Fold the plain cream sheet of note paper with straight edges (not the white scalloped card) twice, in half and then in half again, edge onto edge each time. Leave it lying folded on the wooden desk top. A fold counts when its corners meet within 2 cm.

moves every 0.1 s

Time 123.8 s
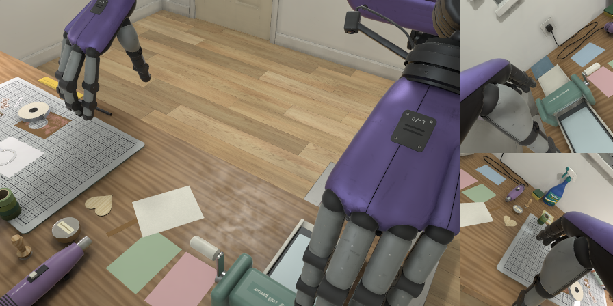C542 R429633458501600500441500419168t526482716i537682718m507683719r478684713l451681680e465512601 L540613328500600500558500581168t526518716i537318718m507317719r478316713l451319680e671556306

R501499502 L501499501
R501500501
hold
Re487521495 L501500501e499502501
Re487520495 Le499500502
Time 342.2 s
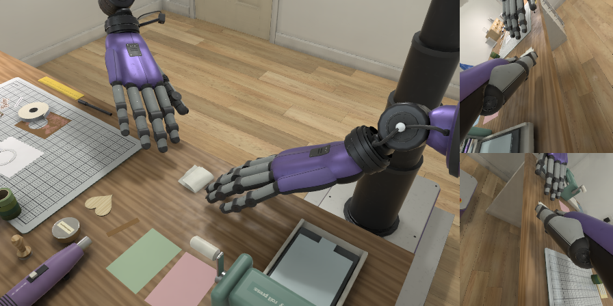C542 R439667472485598487550496414051t597682630i547751670m507768678r469753670l430715649e461524600 L534673388487598484594507467051t597318630i547249670m507232679r470247670l431289654e674565328

hold
hold
hold
hold
R505499499501500499500 L500498504
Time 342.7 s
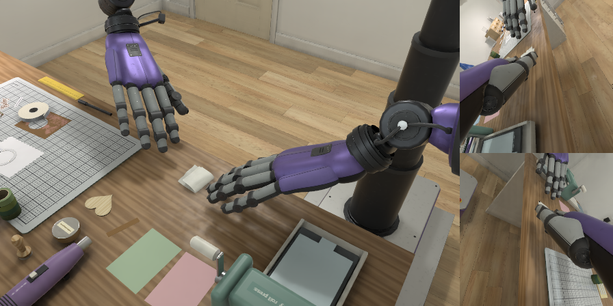C542 R439667472485598487550496414051t597682630i547751670m507768678r469753670l430715649e461524600 L535672387488598484594506467052t597318630i547249669m507231678r470247670l431289654e674564327

R510499496502499498500 L499498506
R514499493502499498500 L497498508500499500500
R515498493502499498500 L497498509
R515498493501499498500 L497497510499499500500
R515499493501498498500 L496497511499499500500
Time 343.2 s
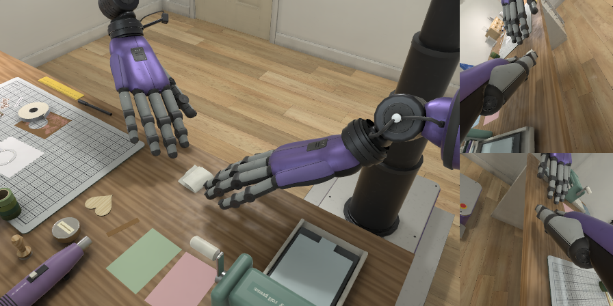C542 R445667468489599492552498414051t597682630i547751670m507768678r469753670l430715649e461528598 L533671391489598484595505469052t597318630i547249669m507232678r470247670l431289654e672566329

R514501493500499498500 L495499511499499500500
R512502493500500498500e501523489 L495500510499499499500
R510504495 L495499510500499500500
R509506496 L494497510
R508509498 L494499509
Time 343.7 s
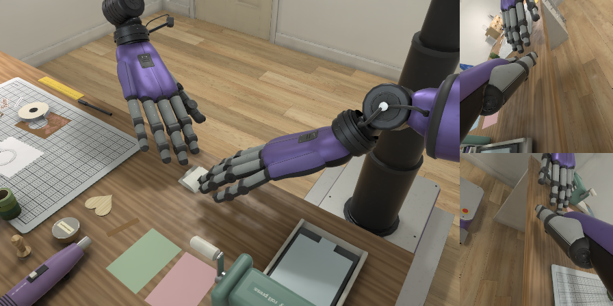C542 R452670464492599493553499415051t597682630i547751670m507768678r469753670l430715649e461533596 L530671396490598483596505471052t597318630i547249669m507232678r470247670l431289654e667568333

R506509499 L493500509499500500500
R503509499 L493500509
R501508500 L493499509
R500507501 L494500507500499501500
R501505501 L494501507e490499504
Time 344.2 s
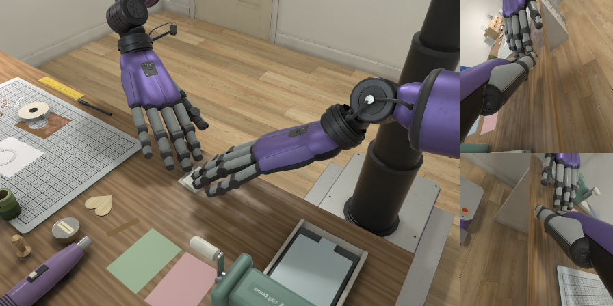C542 R453675463492599493553498415051t597682630i547751670m507768678r469753670l430715649e462538595 L526671399491598482596504472052t597318630i547249669m507232678r470247670l431289654e663570336

R501505501 L494502507
R500505501 L494501506
R500505502 L497502506
R501505502 L497502505
R501504501 L498502503
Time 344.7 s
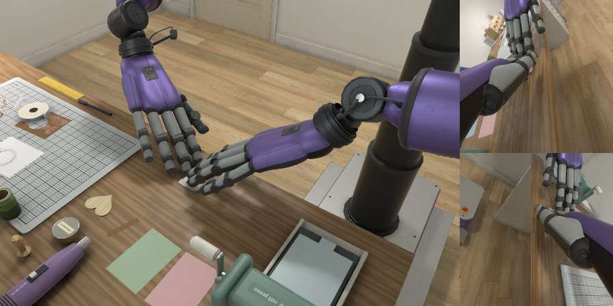C542 R453678463492599492552497415052t597682630i547751670m507769677r469753670l430715649e463541595 L523672402490598482596504472052t597318630i547249669m507232678r470247670l431289654e659570338

R501505501 L500503501
R500504502m501499502 L501503501
R501503502m501498504 L501504501
R501502502m501497505 L501504501
L500504501
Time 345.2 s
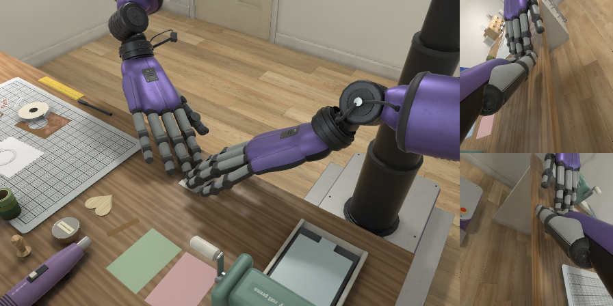C542 R453679463493599491552496415053t597682630i547751670m508771676r469753670l430715649e464543595 L522674402490598483596505472052t597318630i547249669m507232678r470247670l431289654e659571339

Rm501495505 L500505500
L501505500
L502505501
Rm500495505 L501505501
Rm500495506 L501506501
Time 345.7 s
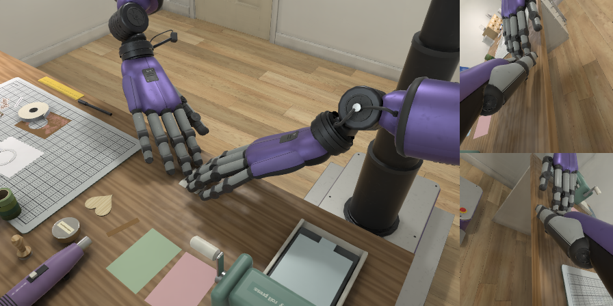C542 R453679463493599490552496415053t597682630i547751670m508770676r469753670l430715649e464543595 L522677402490598483596505472052t597318630i547249669m508232678r470247670l431289654e660573340

L501506502
Rm500495507 L501506502
Rm500494507 L501506501
L502508501
Rm500495505 L502509500m501501501
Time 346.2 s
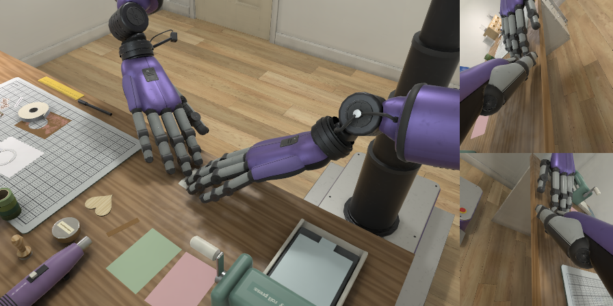C542 R453679462493599490552495415052t597682630i547751670m507769678r469753670l430715649e464543595 L522680403488598483596507472053t597318630i546248668m507230677r470247670l431289654e661576342

Rm501495506 L502509500i501502502m501502502
L502509501
Rm501494507 Li501503504m501503504
Li501504505m502504505
Rm500494506 Li502505505
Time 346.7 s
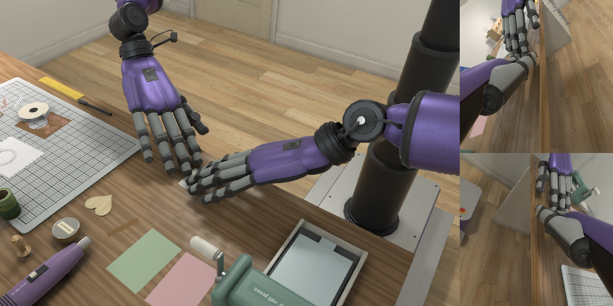C542 R453679462493599490552495415052t597682630i547751670m508769678r469753670l430715649e464543595 L522682403485598484596510472054t597318630i546247667m507230676r470247670l431289654e664578342

Li502505505
Li502505505m502505505
Li502505506
L502505500498501494500m502505505
Lm502505506
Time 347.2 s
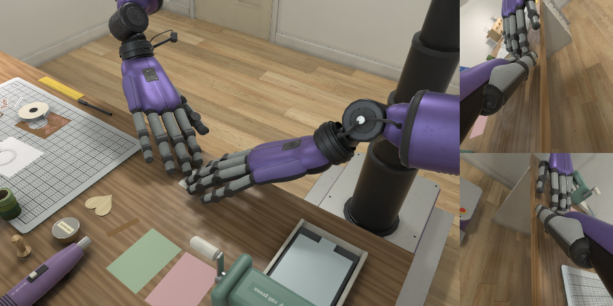C542 R453679462493599490552495415052t597682630i547751670m507769678r469753670l430715649e464543595 L522681403485598484596510472052t597318630i547248668m507231677r470247670l431289654e664578342

Rm501494507 L503506501i502505506
hold
R500504504
Li501505506m502505506
R501505503 L502506501
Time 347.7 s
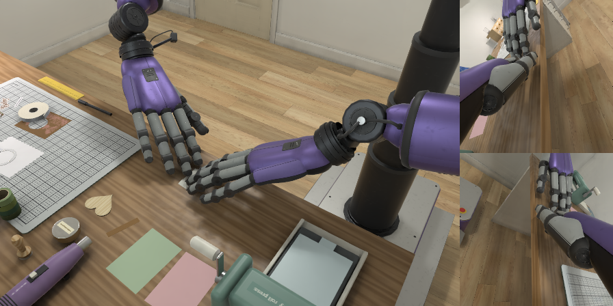C542 R453679462493599489552495415052t597682630i547751670m508769678r469753670l430715649e464543595 L522681403485598485595510472052t597318630i547248669m507231678r470247670l431289654e664578342

Li502506507
Rm500493508 L501506502
hold
L501507502
L500507502i502504505
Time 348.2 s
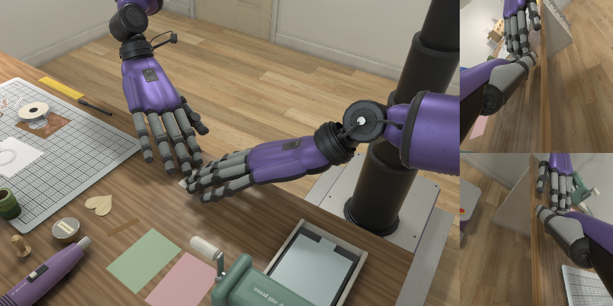C542 R453679462493599489552494415052t597682630i547751670m508768678r469753670l430715649e464543595 L521681403484598485595511472051t597318630i547250670m508233680r470247670l431289654e664578343

L500507502i502504504m502503503
L500507502
R501503503 L500506502m502502502
L500506503i501503503m502501502
Lm502501501
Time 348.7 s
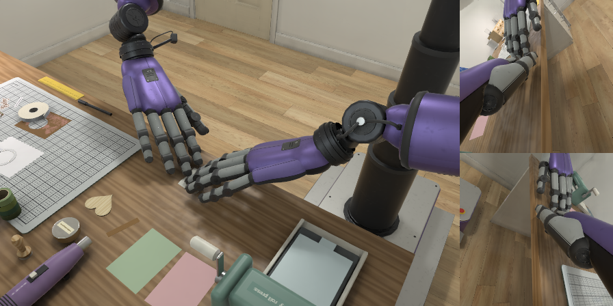C542 R453679462493599488552494415051t597682630i547751670m508768679r469753670l430715649e464543595 L521681403484598485595511472050t597318630i547250671m508233680r470247670l431289654e664578343

Rm500494506 L500507503m502501501
Li501502503m502501501
L500506502i501502503
Li501502503m502501501
hold
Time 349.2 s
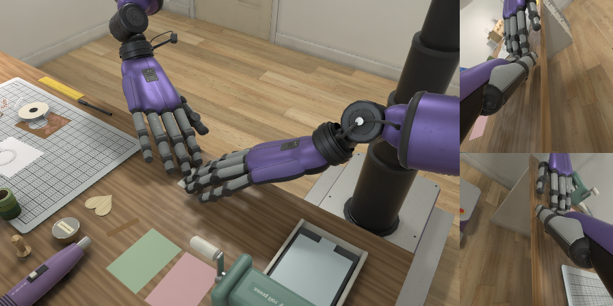C542 R453679462493599488552494415051t597682630i547751670m507768679r469753670l430715649e464543595 L520682403484598485595511472052t597318630i547249669m508232679r470247670l431289654e663578343

Lm502501501
hold
Rm501495505
Li501504503
Rm501496505
Rm501495507 L500505502
Rm501495506 L500505502
L500505503m502501502
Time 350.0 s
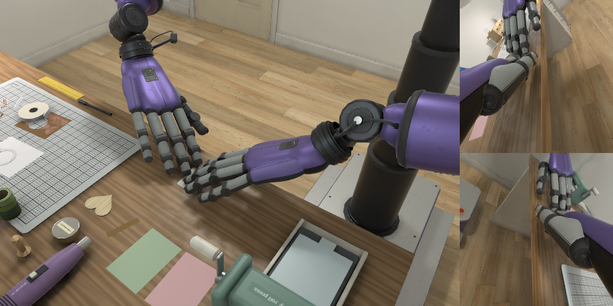C542 R453679462493599488552494415051t597682630i547751670m507768679r469753670l430715649e464543595 L520681403485598485595511472051t597318630i547249669m508232678r470247670l431289654e663578343

R502504503 L500505503
R502504503m501496505 L499506503
hold
hold
R503504502m502496504 L500506502i502502503
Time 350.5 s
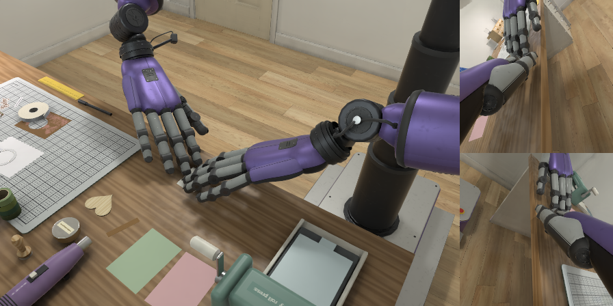C542 R453679462493599488552493415051t597682630i547751670m507767680r469753670l430715649e464543595 L519682404484598485595511472052t597318630i546249669m508231679r470247670l431289654e662578344

R503504502
hold
Lm501502501
Rm501497504
Li503502503
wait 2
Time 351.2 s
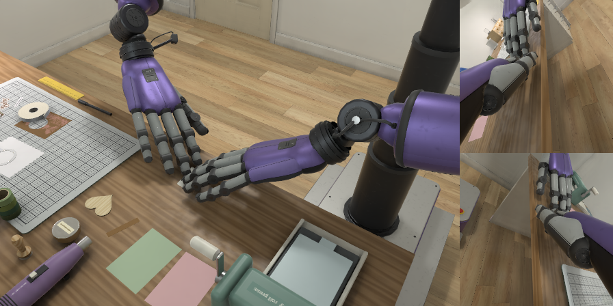C542 R453679462493599488552493415052t597682630i547751670m507768679r469753670l430715649e465544595 L519682404484598485595511472052t597318630i547249669m507232678r470247670l431289654e662578344

Rm502496503
L500506502
Li502503504
Rm502495506 L500506503m502501502
Rm502496505
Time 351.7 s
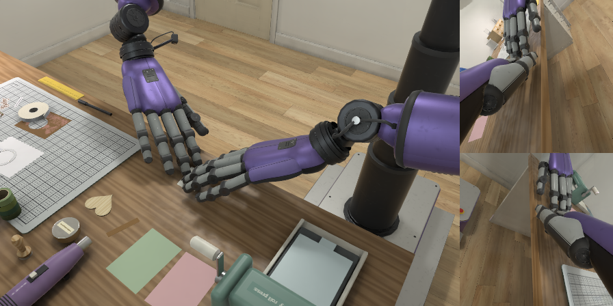C542 R453679462493599488551494414051t597682630i547751670m507768678r469753670l430715649e464544595 L519682404484598485595511472052t597318630i547249670m508232678r470247670l431289654e662578344

L500506503
Rm502496505
hold
Li502503503
hold
Li502504503
Lm501501501
hold
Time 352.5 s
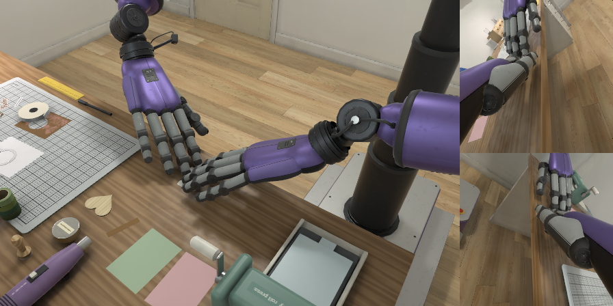C542 R453679462493599488551493414052t597682630i547751670m507768678r469753670l430715649e464544595 L519682404484598485595511472052t597318630i547249669m508232678r470247670l431289654e662579344

L502505502
Rm503496505 L503503502e476484499
L503501501
L503498501i503503504
L503497500
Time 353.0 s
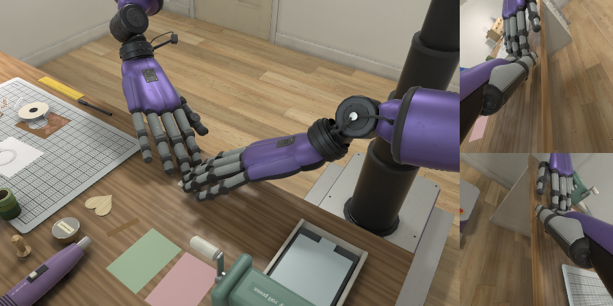C542 R453680462493599488551493414052t597682630i547751670m508769678r469753670l430715649e465544595 L519681404486598484596509472052t597318630i547249669m508231678r470247670l431289654e660577343

L503495500
Rm502495506 L502495501i501503503
L502495501i500502502m500501501
L502494500m499500501
L502494500i499500500m499500500
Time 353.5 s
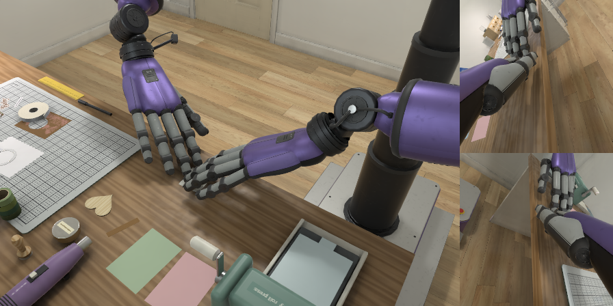C542 R453680462493599488552494415052t597682630i547751670m508769677r469753670l430715649e464544595 L520678404489598483596506472050t597318630i549252672m509232679r470247670l431289654e658574342

R502501504m501495506 L502493500i499498498m499499499
R501499504 L502493500i499497497
R501496504 L501492500i499498498
R500494504m501495505 L502491500
R500494504m501495505 L502489500
